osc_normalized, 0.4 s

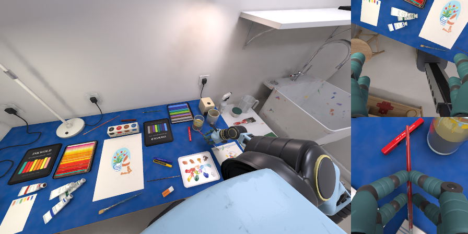R 333 -438 71, 55 15 -82, 26 -97 0, 0, tips 19 -7 130, 19 5 130, -19 10 131, -19 -10 131. L 466 327 524, 0 0 -100, 0 -100 0, 112, tips 19 66 131, 19 -66 131, -19 -66 131, -19 66 131. Base. Head -34 49. Camera 117 -44 731, 54 -37 -75, -56 -83 0

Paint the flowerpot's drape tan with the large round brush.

[0.007, 0.014, 0.025, 0.008, -0.012, 0.021, 1.00, 0.000, 0.000, 0.000, 0.000, 0.000, 0.000, 0.000, 0.000, 0.000, 0.000, 0.000, 0.000, 0.000, 0.000, 0.000, 0.000, 0.000, 0.000, -1.00, 0.000, 0.000, 0.000, 0.000, 0.000, 0.000, 0.000, 0.000, 0.000, 0.000, 0.000, 0.000, 0.000, 0.000, 0.000, 0.000, 0.000]
